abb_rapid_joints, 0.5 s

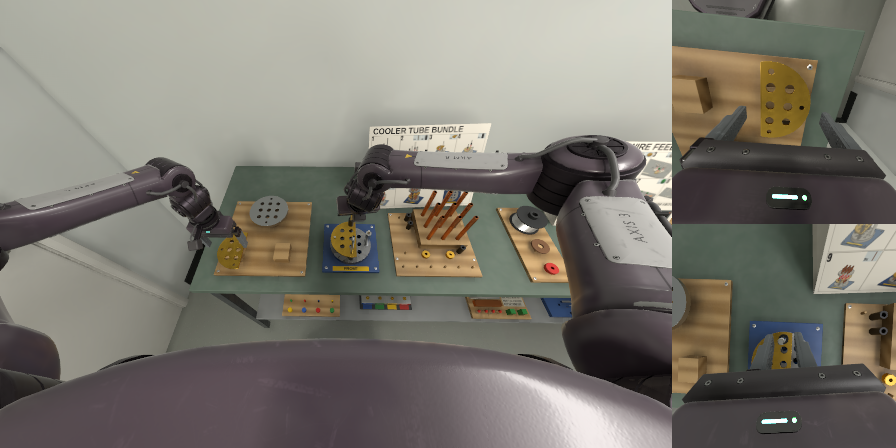R joints 86 25 -105 95 -61 -28 -30, 551 -54 998, 44 5 -90, 11 -99 0, 29. L joints 81 59 -105 89 -67 -4 119, 473 349 936, -1 0 -100, 1 100 0, 106. Torso joints 864. Base. Head 0 56. Camera 128 1 1563, 55 0 -83, 0 -100 0
T_ROB_R: MoveAbsJ [86.4,25.3,-105.2,95.4,-60.5,-27.9,-30.4], vmax, fine, tool0;
T_ROB_R: g_MoveTo 28.8;
T_ROB_L: MoveAbsJ [80.8,59.3,-104.6,88.9,-67.4,-4.0,118.6], vmax, fine, tool0;
T_ROB_L: g_MoveTo 106.5;
Set_torso [864.0];
Set_base [0.0,0.0,0.0];
Set_head [-0.1,56.1];

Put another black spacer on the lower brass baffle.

T_ROB_R: MoveAbsJ [97.1,18.1,-108.0,92.8,-77.7,-20.1,8.7], vmax, fine, tool0;
T_ROB_R: g_MoveTo 25.8;
T_ROB_L: MoveAbsJ [80.9,59.2,-104.6,89.0,-67.6,-4.0,118.8], vmax, fine, tool0;
